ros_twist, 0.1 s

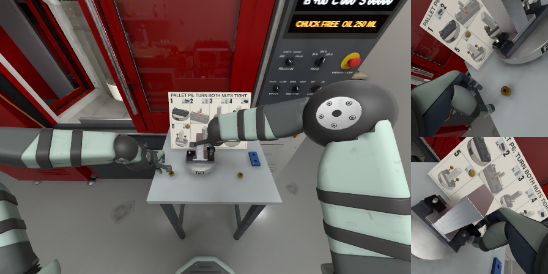R 551 -27 1015, -1 -1 -100, 100 -1 -1, 9, tips 14 23 105, 15 52 106, 5 38 52, -9 36 47. L 481 190 977, -1 1 -100, -100 1 1, 26, tips 13 -13 104, 12 -66 106, 5 -37 62, -8 -34 55. Base. Head 0 43. Camera 138 1 1479, 72 0 -69, 0 -100 0

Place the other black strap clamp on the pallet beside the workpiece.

right_twist: {linear: {x: 0.003, y: 0.012, z: -0.016}, angular: {x: 0.00, y: 0.00, z: 0.00}}
right_gripper: {position: 0.000}
right_thumb: {thumb_x: 0.000, thumb_y: 0.000, thumb_z: 0.000}
right_index: {index_x: 0.000, index_y: 0.000, index_z: 0.000}
right_middle: {middle_x: 0.000, middle_y: 0.000, middle_z: 0.000}
right_ring: {ring_x: 0.000, ring_y: 0.000, ring_z: 0.000}
left_twist: {linear: {x: 0.000, y: 0.000, z: 0.000}, angular: {x: 0.00, y: 0.00, z: 0.00}}
left_gripper: {position: 0.026}
left_thumb: {thumb_x: 0.000, thumb_y: 0.000, thumb_z: 0.000}
left_index: {index_x: 0.000, index_y: 0.000, index_z: 0.000}
left_middle: {middle_x: 0.000, middle_y: 0.000, middle_z: 0.000}
left_ring: {ring_x: 0.000, ring_y: 0.000, ring_z: 0.000}
cmd_vel: {linear: {x: 0.000, y: 0.000}, angular: {z: 0.00}}
head: {pan: 0.00, tilt: 0.00}
